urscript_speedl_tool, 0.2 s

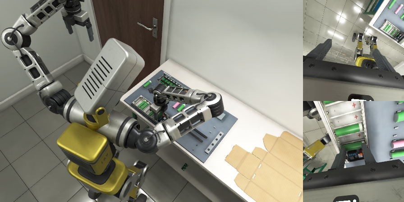R 60 1031 673, 0 100 0, 67 0 74, 41. L -324 628 854, 0 100 0, 90 0 -44, 110. Base. Camera 1076, 1 80 60, 100 -2 0

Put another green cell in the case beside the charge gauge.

speedl(in_tool([0.000, 0.001, 0.023, 0.00, 0.00, 0.00]), a=5) # right
rq_move(159) # right
speedl(in_tool([0.000, 0.000, 0.000, 0.00, 0.00, 0.00]), a=5) # left
rq_move(0) # left
set_base([0.000, 0.000, 0.00])
